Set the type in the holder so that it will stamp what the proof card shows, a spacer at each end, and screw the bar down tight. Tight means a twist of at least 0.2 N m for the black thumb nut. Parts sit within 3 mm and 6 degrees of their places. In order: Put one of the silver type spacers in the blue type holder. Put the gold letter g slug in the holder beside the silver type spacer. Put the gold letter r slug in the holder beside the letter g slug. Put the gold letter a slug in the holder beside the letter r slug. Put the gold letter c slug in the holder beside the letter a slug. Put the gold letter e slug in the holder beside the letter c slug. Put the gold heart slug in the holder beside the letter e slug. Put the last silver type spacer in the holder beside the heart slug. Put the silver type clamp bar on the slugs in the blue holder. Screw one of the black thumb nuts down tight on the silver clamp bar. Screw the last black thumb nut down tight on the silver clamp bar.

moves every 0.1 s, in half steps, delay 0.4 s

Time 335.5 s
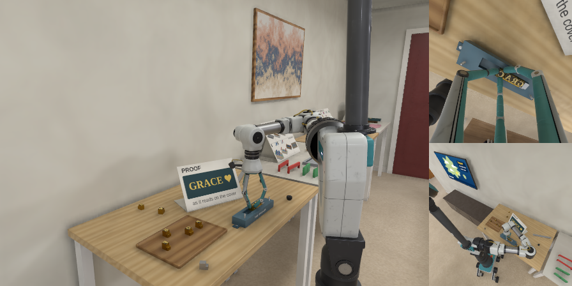C513 R539628521502600500560499580016t500488699i514507699m486507699e611547570

hold
R502496499t500501500i495498499m505499499
R502494499t500501500i500500501m500500501
Rt500499500i501501500m499501500
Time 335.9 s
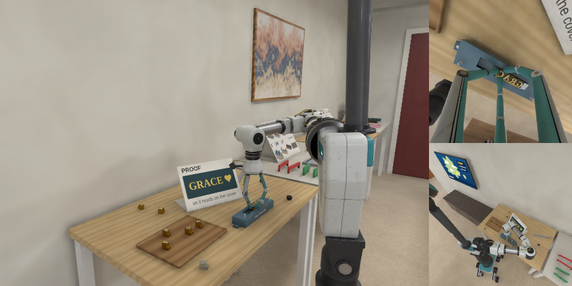C513 R540628522502600500560499580016t500488699i514507699m486506699e613546570

R500494497t500498500m499501500
R500490497t500498500i502501499m499502499
R502484496t500497500i502502500m498502500
R502476496t500492500i506504500m495504500
R502472496t500492500i504503500
R500476497
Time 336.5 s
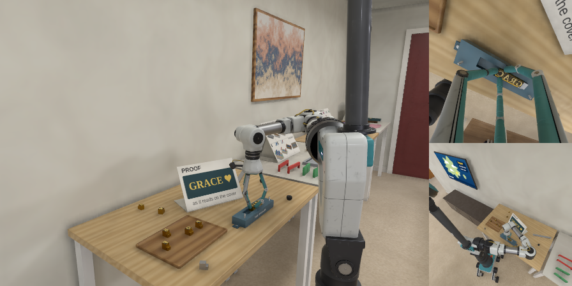C513 R540628522502600500560499580019t500486699i515507699m484507700e613546569

Rt500498500
Ri500501500m500501500
hold
hold
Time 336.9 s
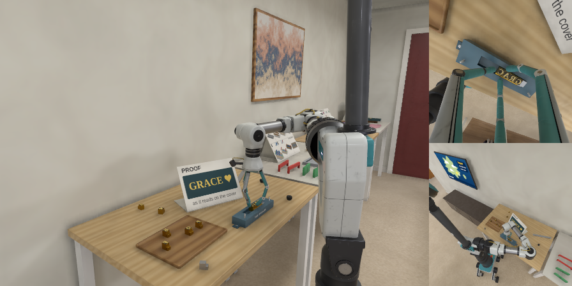C513 R540625522501600500560499580032t500479699i520511699m480511700e613546569

R482474489500512500500
R456452481501528502500
R415446466503548508500
R386458455505564514500e370526510
R366476445506578525500e360524503
